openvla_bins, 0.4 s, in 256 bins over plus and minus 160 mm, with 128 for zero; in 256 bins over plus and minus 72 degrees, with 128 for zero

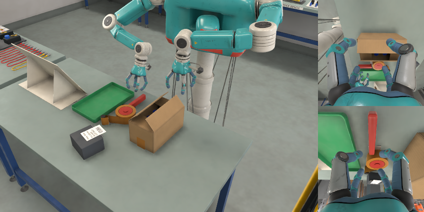R -128 -100 1506, -22 91 36, 18 40 -90, 54, tips 0 -34 123, 34 0 123, 0 34 123, -34 0 123. L 94 -92 1228, -3 79 61, 14 61 -78, 90, tips 0 52 123, 51 0 123, 0 -51 123, -51 0 123. Base. Camera 969, 1 -79 -61

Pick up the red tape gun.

122 172 150 128 128 128 85 128 130 128 127 128 128 128 126 128 130 128 128 128 128 128 128 128 128 183 128 128 128 128 128 128 128 128 128 128 128 128 128 128 128
